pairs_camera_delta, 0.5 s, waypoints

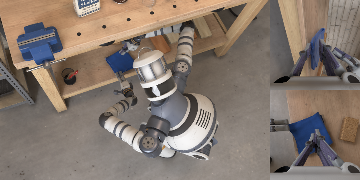R -79 -250 1773, -52 40 75, -21 -92 34, 0. L -106 -95 1785, -38 -69 61, -6 -65 -76, 24. Camera 1664, 8 -37 -93

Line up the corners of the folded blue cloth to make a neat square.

R: position x=+0 y=+0 z=+0 | L: position x=+18 y=+32 z=-12 rotation rx=+0.0 ry=+0.0 rz=+0.0
